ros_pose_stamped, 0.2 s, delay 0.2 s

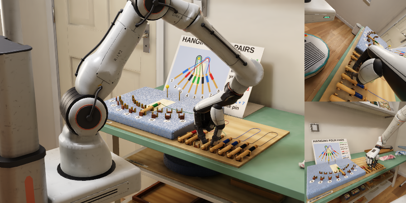R 520 -49 34, 0 -3 -100, -18 98 -3, 3, tips 21 49 176, 22 83 178, 9 62 106, -15 58 93, -30 56 84. Camera -602 -1124 713, 60 73 -33, 78 -63 0
pose: {position: {x: 0.5204, y: -0.0488, z: 0.0339}, orientation: {x: -0.092, y: 0.996, z: -0.015, w: 0.000}}
gripper: {position: 0.0027}
thumb: {thumb_x: 0.0212, thumb_y: 0.0486, thumb_z: 0.1763}
index: {index_x: 0.0224, index_y: 0.0835, index_z: 0.1777}
middle: {middle_x: 0.0086, middle_y: 0.0618, middle_z: 0.1061}
ring: {ring_x: -0.0146, ring_y: 0.0575, ring_z: 0.0934}
little: {little_x: -0.0299, little_y: 0.0558, little_z: 0.0843}

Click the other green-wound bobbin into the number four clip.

pose: {position: {x: 0.5203, y: -0.0487, z: 0.0310}, orientation: {x: -0.092, y: 0.996, z: -0.015, w: 0.000}}
gripper: {position: 0.0039}
thumb: {thumb_x: 0.0212, thumb_y: 0.0481, thumb_z: 0.1764}
index: {index_x: 0.0222, index_y: 0.0844, index_z: 0.1779}
middle: {middle_x: 0.0093, middle_y: 0.0622, middle_z: 0.1054}
little: {little_x: -0.0304, little_y: 0.0558, little_z: 0.0839}
